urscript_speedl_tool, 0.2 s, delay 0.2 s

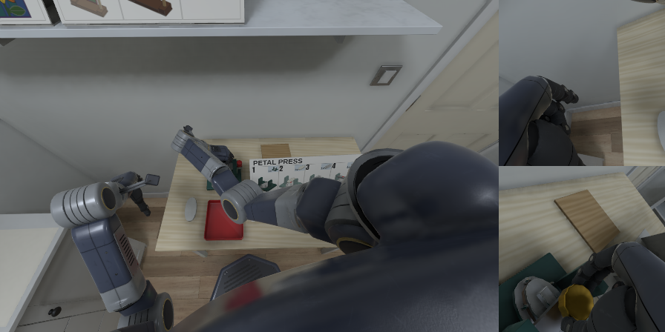R -125 667 457, 0 100 -1, 91 0 41, 34, tips 17 21 124, 24 70 125, 6 70 125, -10 40 64, -21 40 58. L -325 507 222, 0 100 0, 46 0 -89, 72, tips 15 12 123, 16 -106 124, 6 -43 74, -10 -40 66, -21 -39 60. Base. Head -27 57. Camera 788, 0 84 55, 100 0 0

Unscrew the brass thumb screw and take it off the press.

speedl(in_tool([-0.001, 0.004, 0.000, -0.03, 0.02, -0.51]), a=5) # right
rq_move(206) # right
set_thumb([0.000, 0.000, 0.000]) # right
set_index([0.000, 0.000, 0.000]) # right
set_middle([0.000, 0.000, 0.000]) # right
set_ring([0.000, -0.001, -0.007]) # right
set_little([-0.003, 0.000, -0.008]) # right
speedl(in_tool([0.000, 0.000, 0.000, 0.00, 0.00, 0.00]), a=5) # left
rq_move(64) # left
set_thumb([0.000, 0.000, 0.000]) # left
set_index([0.000, 0.000, 0.000]) # left
set_middle([0.000, 0.000, 0.000]) # left
set_ring([0.000, 0.000, 0.000]) # left
set_little([0.000, 0.000, 0.000]) # left
set_base([0.000, 0.000, 0.00])
set_head([0.00, 0.00])
